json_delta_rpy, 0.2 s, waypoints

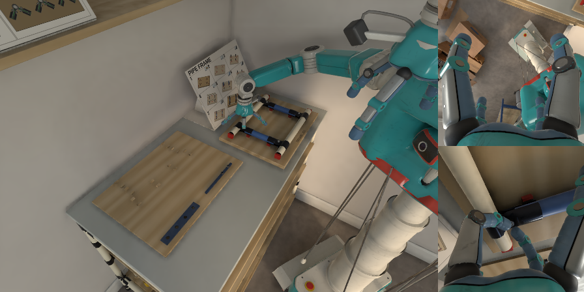R 252 -629 857, -4 6 -100, 55 84 3, 5, tips 0 -9 111, 96 0 108, 0 9 111, -96 0 108. L 417 -18 1390, 0 0 -100, 0 -100 0, 126, tips 0 73 123, 73 0 123, 0 -73 123, -73 0 123. Base. Camera 770 129 1616, -33 -64 -70, -89 45 0

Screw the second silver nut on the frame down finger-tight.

{"right": {"position": {"x": 0.6, "y": -0.3, "z": -3.3}, "rotation": {"roll": 0.8, "pitch": -1.5, "yaw": 22.0}, "grip": 0.03, "thumb": {"thumb_x": 0.0, "thumb_y": 0.4, "thumb_z": 0.8}, "index": {"index_x": 0.3, "index_y": 0.0, "index_z": -0.2}, "middle": {"middle_x": 0.0, "middle_y": 0.6, "middle_z": 0.2}, "ring": {"ring_x": 0.4, "ring_y": 0.0, "ring_z": 0.4}}, "left": {"position": {"x": 0.0, "y": -0.1, "z": 0.0}}, "base": {"forward": 0.0, "left": -0.1, "turn_left": 0.0}}
